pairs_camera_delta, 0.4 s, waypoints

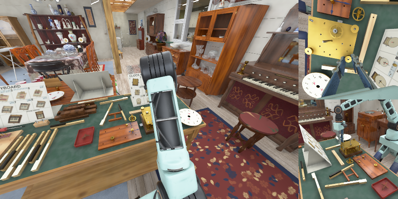R 46 34 783, 0 83 56, -71 -40 58, 23. Base. Camera 602, 0 -81 -58

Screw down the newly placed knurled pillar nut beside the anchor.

position x=+0 y=+0 z=+0 rotation rx=+0.0 ry=+29.8 rz=+21.2 grip=-23 | base forward=-1 left=+0 turn_left=+0.0
